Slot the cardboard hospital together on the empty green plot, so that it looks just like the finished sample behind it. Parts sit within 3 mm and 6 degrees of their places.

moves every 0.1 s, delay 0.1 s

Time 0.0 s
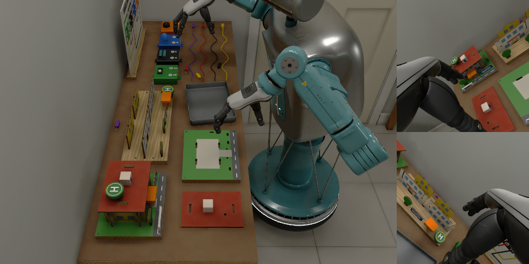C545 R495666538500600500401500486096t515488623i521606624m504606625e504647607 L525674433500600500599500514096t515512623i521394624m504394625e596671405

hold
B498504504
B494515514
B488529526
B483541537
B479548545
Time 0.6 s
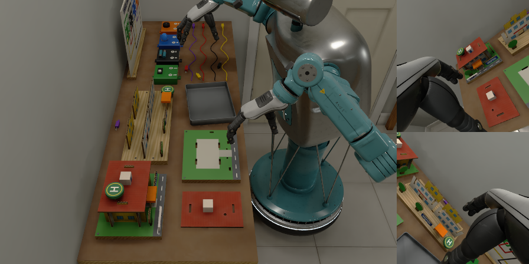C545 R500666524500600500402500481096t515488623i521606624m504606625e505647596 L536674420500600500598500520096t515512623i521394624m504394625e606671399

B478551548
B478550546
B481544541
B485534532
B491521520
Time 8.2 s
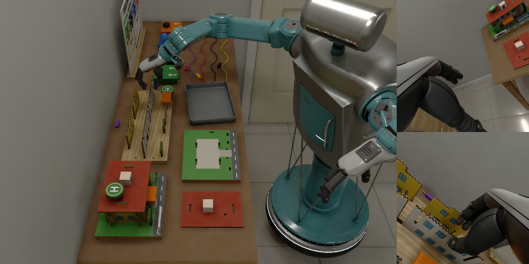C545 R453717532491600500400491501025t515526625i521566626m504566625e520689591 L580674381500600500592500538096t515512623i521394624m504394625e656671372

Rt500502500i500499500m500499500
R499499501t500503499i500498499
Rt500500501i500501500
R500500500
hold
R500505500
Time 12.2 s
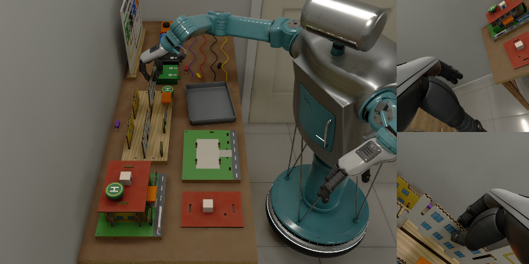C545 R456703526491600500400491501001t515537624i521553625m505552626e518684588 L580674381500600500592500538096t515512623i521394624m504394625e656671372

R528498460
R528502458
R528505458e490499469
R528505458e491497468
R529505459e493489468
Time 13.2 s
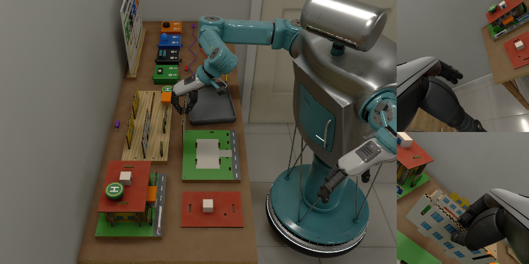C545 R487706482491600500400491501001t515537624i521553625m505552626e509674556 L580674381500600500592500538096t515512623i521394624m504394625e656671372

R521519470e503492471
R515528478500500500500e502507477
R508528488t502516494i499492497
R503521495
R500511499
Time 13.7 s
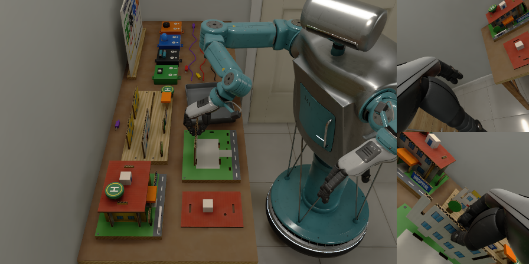C545 R495718470491600501400491502001t516537624i520553625m505552626e511671541 L580674381500600500592500538096t515512623i521394624m504394625e656671372

R500504500
hold
hold
R500501500500496500500
R500502500501493500500
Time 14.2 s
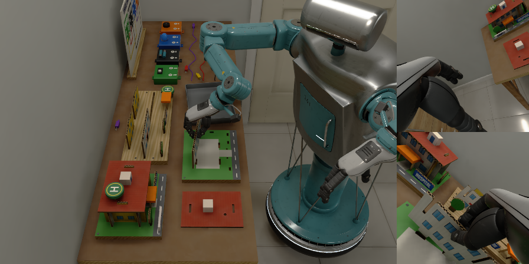C545 R495720470491600500400491501001t516537624i520554625m505552626e511673541 L580674381500600500592500538096t515512623i521394624m504394625e656671372

R499503501501493501500
R499503500501493501500
hold
R500500500500498500500
Rt500515495i500490496
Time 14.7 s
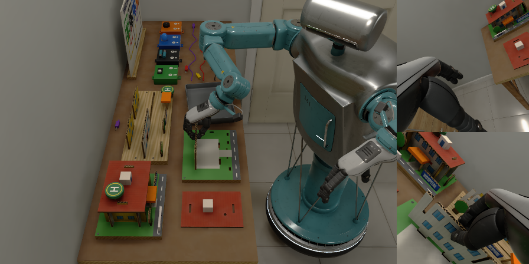C545 R495721470490599501401490490001t516537624i520554625m505552626e510674544 L580674381500600500592500538096t515512623i521394624m504394625e656671372

hold
hold
R500501500
hold
R500503500
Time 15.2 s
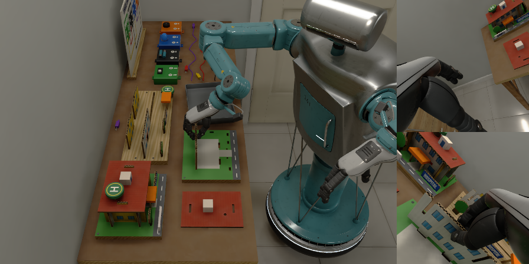C545 R495721470490599500401490489001t516537624i521553625m505552626e510674544 L580674381500600500592500538096t515512623i521394624m504394625e656671372

R500505500
R500506500
R500506500
R500500500
hold
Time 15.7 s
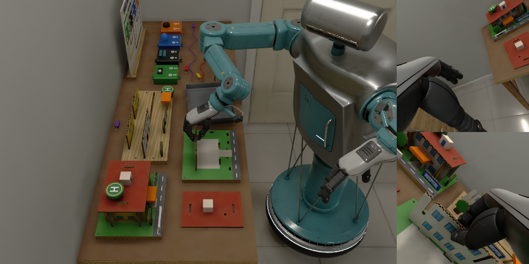C545 R495722469489599500401490489001t516537624i521553625m505552626e510675544 L580674381500600500592500538096t515512623i521394624m504394625e656671372

R499500501
hold
hold
hold
R500498501
R500496501
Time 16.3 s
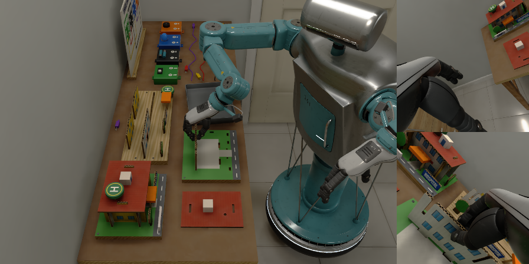C545 R495722470490599500401490489001t516537624i521553625m505552626e510675544 L580674381500600500592500538096t515512623i521394624m504394625e656671372

hold
hold
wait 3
R500500499
hold
hold
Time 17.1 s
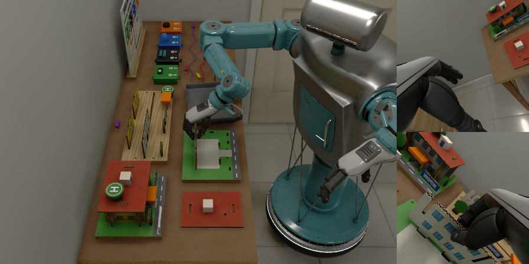C545 R495721470490599500401490489001t516537624i521553625m505552626e510674545 L580674381500600500592500538096t515512623i521394624m504394625e656671372

R501500500
hold
hold
R500501500500502499500
R500501500500503499500
R500503500
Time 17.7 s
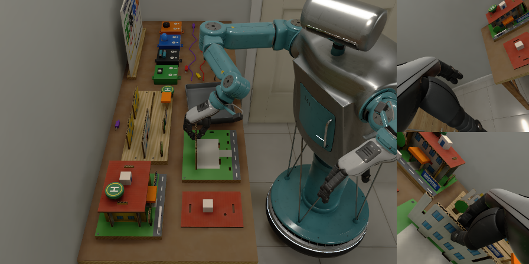C545 R495721470490600501401490490001t516537624i521553625m505552626e510674544 L580674381500600500592500538096t515512623i521394624m504394625e656671372

R500505500
R500506500
R500506500
R500506500
R500506500
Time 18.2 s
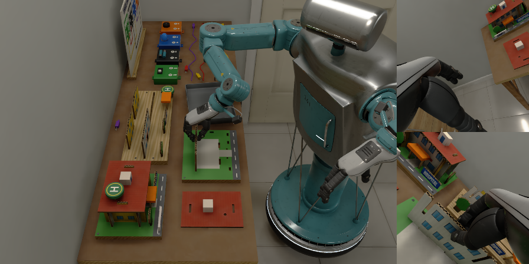C545 R495723470491600501401491492001t516537624i521553625m505552626e510676544 L580674381500600500592500538096t515512623i521394624m504394625e656671372

hold
R500502500
R500500500
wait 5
Rt500509497i500495498m500496498
R500499500t500502500i500499500m500499500
Rt500499500i500501500m500501500
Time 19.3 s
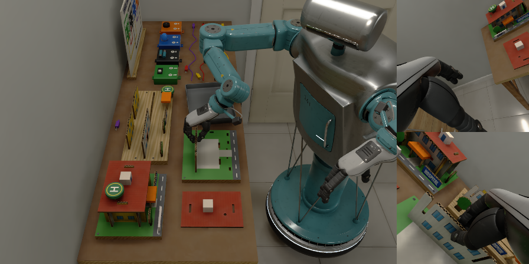C545 R495724470491600501401491492001t516537624i521554625m505552626e510676544 L580674381500600500592500538096t515512623i521394624m504394625e656671372

Rt500499500i500501500m500502500
Rt500498499i500502499m500502499
Rt500498500i500503500m500503500
R500499500t500492500i500508500m500510500
R500491500t499493500i500509500m500511500
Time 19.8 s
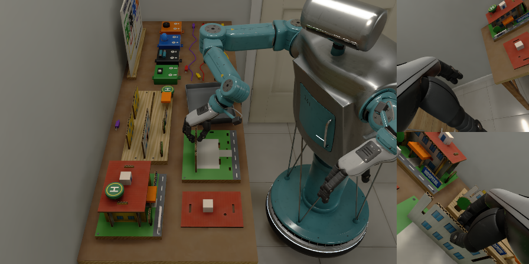C545 R495724470491600501401491492008t516534624i521557625m505556626e510676544 L580674381500600500592500538096t515512623i521394624m504394625e656671372

R499480501t499496500i500507500
R494472509
R487469519500501500500m500501500
R480482532499503500500
R474500541499503499500e500500542
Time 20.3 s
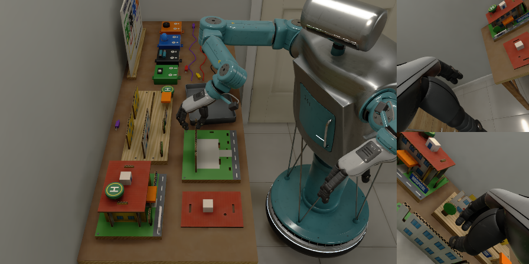C545 R491712475490600500401491493022t515528624i521565625m505566626e510671548 L580674381500600500592500538096t515512623i521394624m504394625e656671372

R471512545500503499500e502505545
R471514546500503500500e505508544
R471515546500503500500e507509543
R470514546500503500500e509508539
R472517543500503500500e510510535
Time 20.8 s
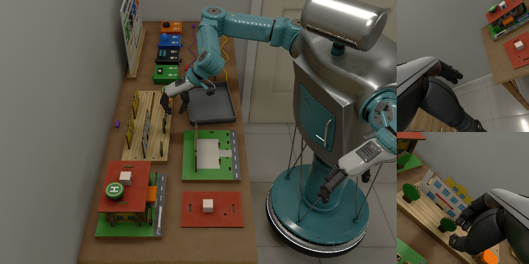C545 R476718500491600500400491499022t515528624i521565625m505566626e512674571 L580674381500600500592500538096t515512623i521394624m504394625e656671371

R476521538e511510530
R485523525500501500500
R493522511500501500500
R498515503
R499506501
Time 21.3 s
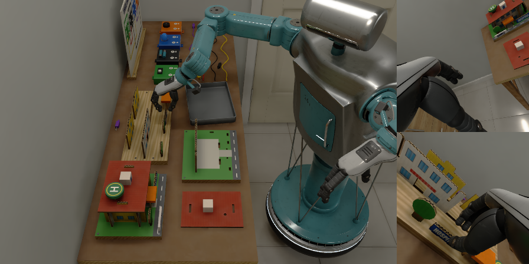C545 R467729513492600500400492501022t515528624i521565625m505566626e516679584 L580674381500600500592500538096t515512623i521394624m504394625e656671371

hold
hold
R500507499
R500514499
R500516500
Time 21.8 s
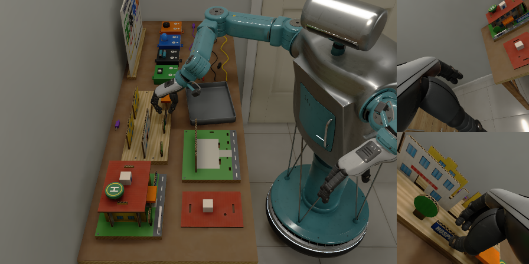C545 R467732513492600500400492502022t515528624i521565625m505566626e516681584 L580674381500600500592500538096t515512623i521394624m504394625e656671371

R500513500
R500508500
hold
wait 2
Rt500505500i500496500m500494500
hold
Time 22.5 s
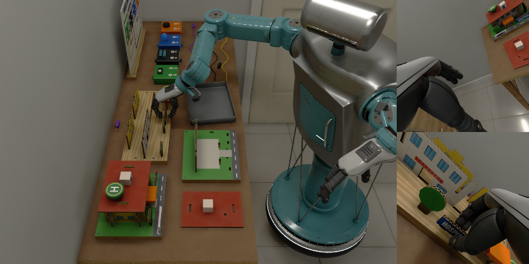C545 R467737513492600500400492502022t515528624i521565625m505566626e516683584 L580674381500600500592500538096t515512623i521394624m504394625e656671371

Rt500505500i500495500m500494500
Rt500505500i500495500m500494499
Rt500504500i500495500m500494500
Rt500504500i500495500m500495500
Rt500505500i500495500m500495500
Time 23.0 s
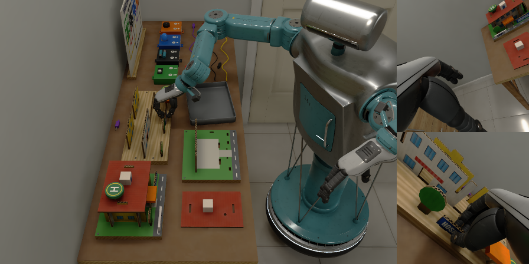C545 R467736513492600500400492502007t515536624i521558625m505556625e516683584 L580674381500600500592500538096t515512623i521394624m504394625e656671371

Rt500500499i500495500m500500499
Rt500502499i500498499m500498499
Rt501508497i499496498m500497498
Rt501515496i499494497m500495498
Rt502517494i499491496m500494497
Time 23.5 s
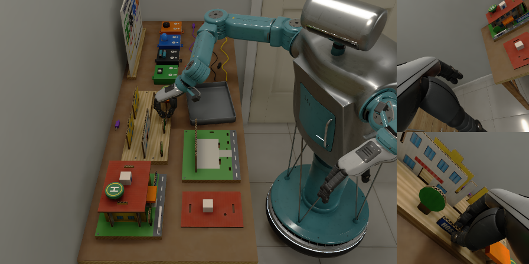C545 R467736513492600500400492502003t515536624i521554625m505554625e516683584 L580674381500600500592500538096t515512623i521394624m504394625e656671371

hold
R500494500
R500484500
R500473500
R500464500e500483501
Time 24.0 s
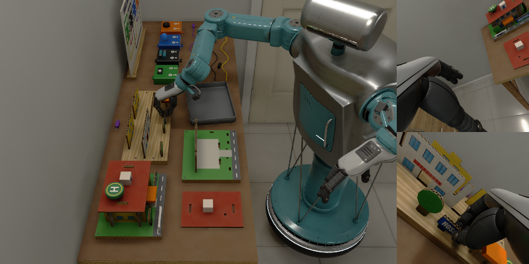C545 R467733513492600500400492502001t515538624i521554625m504554625e516682584 L580674381500600500592500538096t515512623i521394624m504394625e656671371

R504459498e500480501
R510458495e499481497
R521464491e498485493
R532474486e497487491
R541486481e496489488
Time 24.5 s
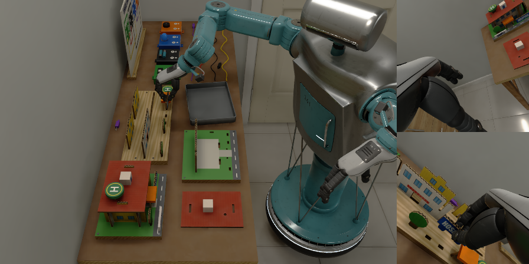C545 R471713511491600500400491502001t515539624i521554625m504554625e515673583 L580674381500600500592500538096t515512623i521394624m504394625e656671372

R545494479
R547499479
R547501479e493490474
R547501478e495478470
R547500478e499466466
